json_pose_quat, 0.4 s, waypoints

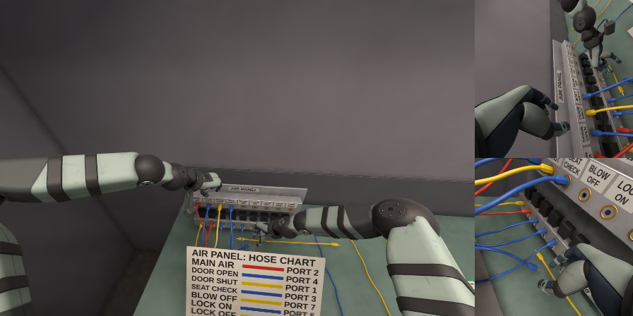R 499 -33 921, -27 27 -92, 90 40 -15, 16, tips 13 19 105, 13 60 106, 5 36 62, -9 34 55. L 525 142 1167, 30 14 -94, -61 79 -8, 16, tips 13 -19 105, 13 -59 105, 6 -37 62, -8 -34 56. Base. Camera 143 10 1598, 81 9 -58, 11 -99 0
{"right": {"position": [0.499, -0.033, 0.921], "rotation": [0.194, -0.545, -0.815, -0.039], "gripper": 0.016, "thumb": [0.013, 0.019, 0.105], "index": [0.013, 0.060, 0.106], "middle": [0.005, 0.036, 0.062], "ring": [-0.009, 0.034, 0.055]}, "left": {"position": [0.525, 0.142, 1.167], "rotation": [0.169, -0.325, 0.930, 0.018], "gripper": 0.016, "thumb": [0.013, -0.019, 0.105], "index": [0.013, -0.059, 0.105], "middle": [0.006, -0.037, 0.062], "ring": [-0.008, -0.034, 0.056]}, "base": [0.000, 0.000, 0.000]}

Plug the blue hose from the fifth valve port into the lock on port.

{"right": {"position": [0.503, -0.005, 0.872], "rotation": [0.197, -0.546, -0.813, -0.041], "middle": [0.005, 0.037, 0.062], "ring": [-0.009, 0.034, 0.054]}, "left": {"position": [0.524, 0.172, 1.182], "rotation": [0.169, -0.380, 0.909, 0.031], "thumb": [0.013, -0.020, 0.104], "index": [0.013, -0.060, 0.105], "ring": [-0.008, -0.033, 0.055]}}
